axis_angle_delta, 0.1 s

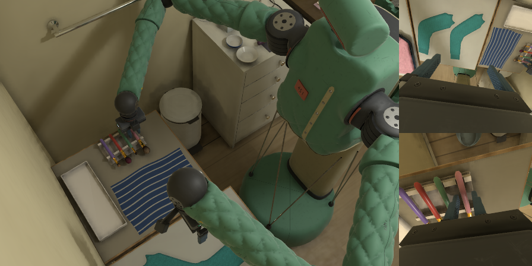R 660 -413 831, 0 0 -100, -100 -4 0, 29. L 738 155 1235, 0 0 -100, 0 -100 0, 110. Base. Camera 908 455 2224, -29 -44 -85, -84 55 0

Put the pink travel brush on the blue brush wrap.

right position: 0.0 0.0 0.0; rotation: -0.91 -0.38 -0.13 0.1; gripper: 2.8
left position: 0.0 0.0 0.0; rotation: -0.78 -0.62 0.04 0.1
base: 0.0 0.0 0.0
